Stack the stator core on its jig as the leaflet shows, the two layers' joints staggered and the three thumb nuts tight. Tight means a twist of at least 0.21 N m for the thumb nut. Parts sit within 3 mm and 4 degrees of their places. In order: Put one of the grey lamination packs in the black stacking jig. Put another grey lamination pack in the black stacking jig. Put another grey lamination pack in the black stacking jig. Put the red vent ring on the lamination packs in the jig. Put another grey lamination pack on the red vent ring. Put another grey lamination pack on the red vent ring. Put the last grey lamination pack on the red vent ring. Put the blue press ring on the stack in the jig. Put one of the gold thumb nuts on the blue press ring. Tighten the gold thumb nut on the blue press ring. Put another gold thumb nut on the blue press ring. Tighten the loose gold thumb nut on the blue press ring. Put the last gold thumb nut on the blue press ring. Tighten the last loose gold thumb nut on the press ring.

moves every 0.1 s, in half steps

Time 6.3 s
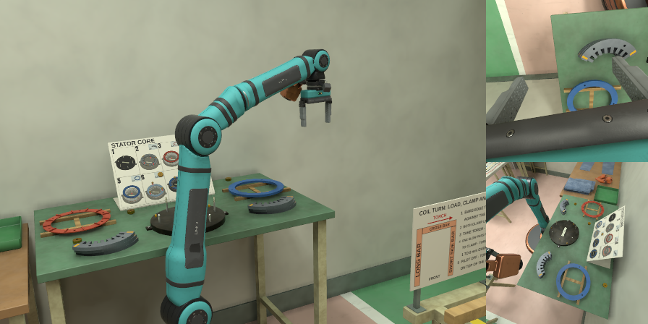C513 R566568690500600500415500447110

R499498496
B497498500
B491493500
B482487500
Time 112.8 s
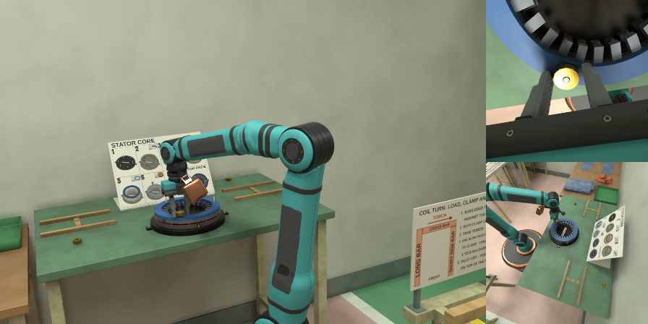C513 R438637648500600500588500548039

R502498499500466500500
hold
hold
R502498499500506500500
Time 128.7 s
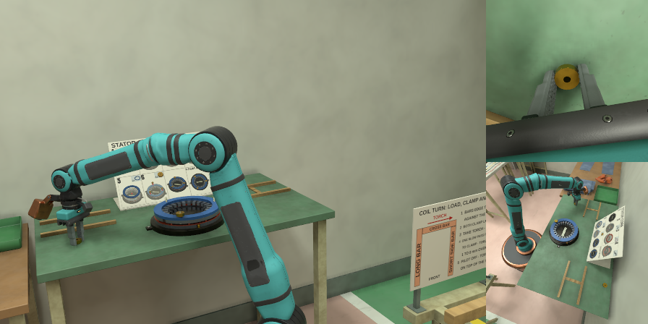C513 R348653635500600500463500407029

R502466499
R504436500
R508408505500494500500
R527390520500476500500
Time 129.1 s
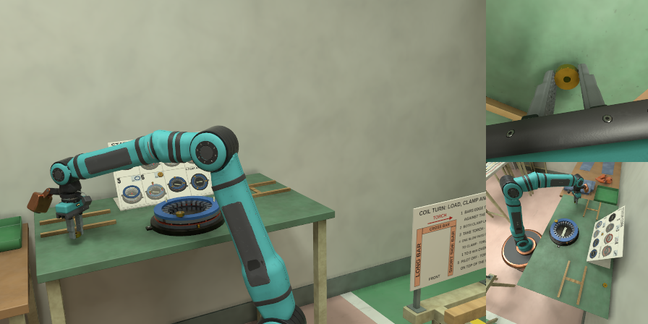C513 R348645635500600500464500407029

R550390537500452500500
R581416562500424500500
R604450578500402500500
R617478591500388500500
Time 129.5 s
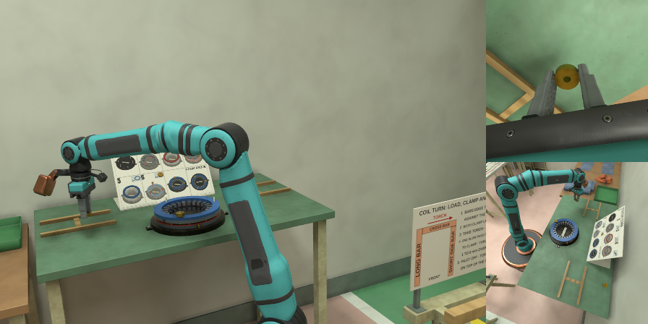C513 R359630644500600500500500400029

R621492594499382498500
R623498595499380498500
R623500595499380498500
R622500593500382500500
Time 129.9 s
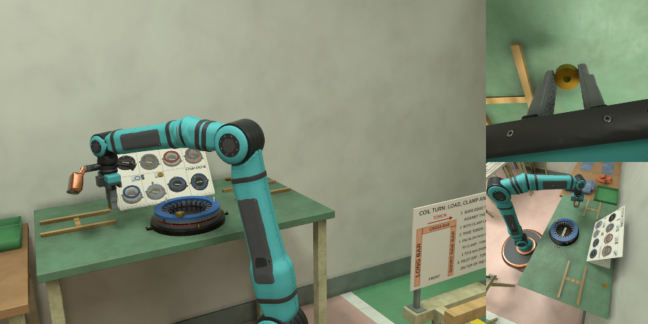C513 R378630659500600500563500422029

R620500592502384499500
R618502593502384499500
R618502593501386497500
R617502591501386497500
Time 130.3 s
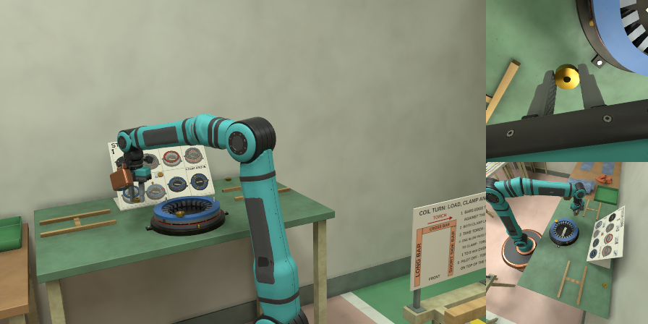C513 R398631675499600500598501478029

R611500586501390497500
R605500580502398499500
R584500565502420499500
R561500548502442499500
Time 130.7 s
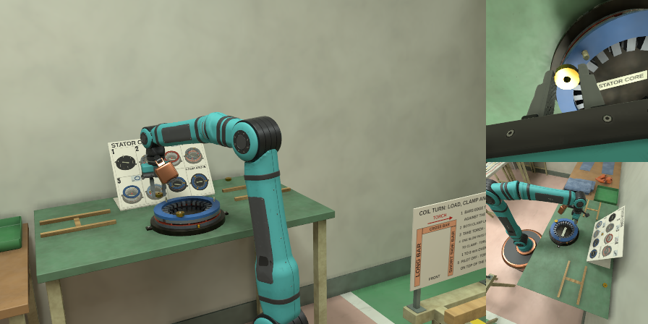C513 R415631688499600499593501536029

R534500528501468497500
R515500511501484497500
hold
R502498499
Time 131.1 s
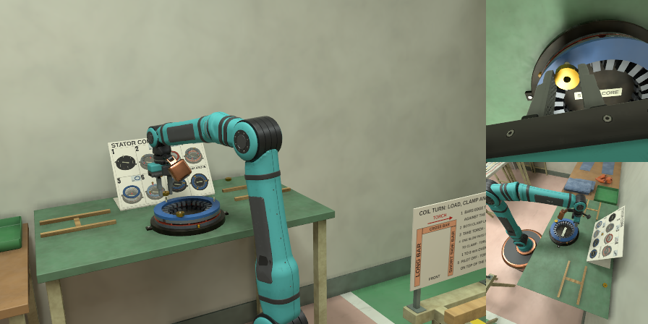C513 R419631691500600500587500549029

hold
hold
R502500499
R502504499501498502500
R502508499
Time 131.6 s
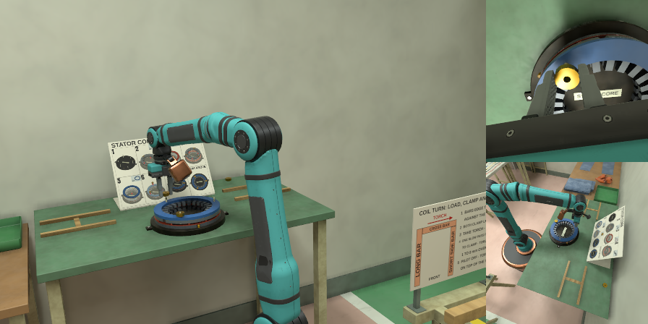C513 R419632692500600500587500550029

R502512499
R501514497
R501516497
R501516497
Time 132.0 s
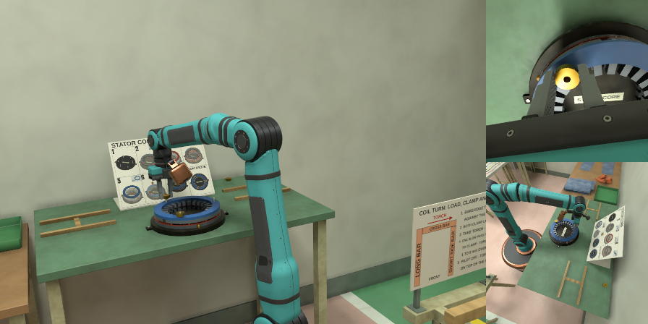C513 R419635691500600500587500550029

R502516499500508500500
R502510499500544500500
R502504499500588500500
R502500499500620500500
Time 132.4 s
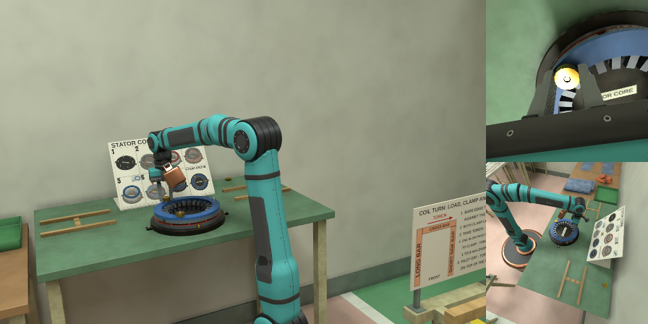C513 R419636692500600500597500523029

R502500499500634500500
R502500499500638500500
R502500499500640500500
R502500499500640500500
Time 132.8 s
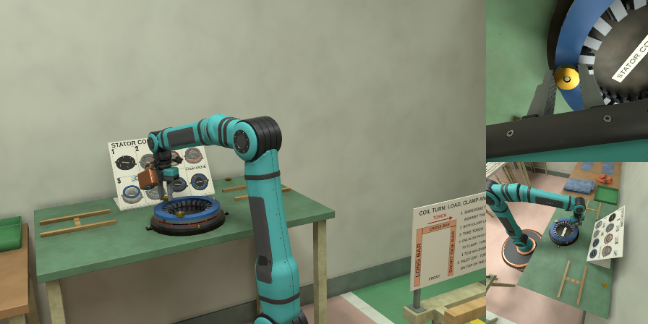C513 R419636692500600500585500447029

R502500499500640500500
R502500499500640500500
R502500499500640500500
R502500499500640500500
